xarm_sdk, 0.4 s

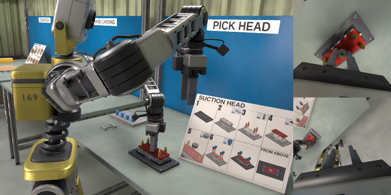R 379 -278 372, 0 0 -100, 0 -100 0, 40. L 373 58 58, 0 0 -100, 45 89 0, 28. Base. Camera 133 -929 563, 19 94 -27, 98 -19 3
right.set_servo_cartesian([379.0, -278.3, 372.5, 179.8, -0.1, 0.3])
right.set_gripper_position(312)
left.set_servo_cartesian([372.8, 58.0, 58.4, -180.0, 0.0, 153.4])
left.set_gripper_position(219)
base.move(0.0, 0.0, 0.0)

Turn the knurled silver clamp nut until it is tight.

right.set_servo_cartesian([379.0, -278.1, 372.4, 179.7, -0.1, 0.3])
left.set_servo_cartesian([373.0, 59.1, 58.5, -180.0, 0.0, 101.7])
left.set_gripper_position(3)
base.move(-0.2, 0.0, 0.0)
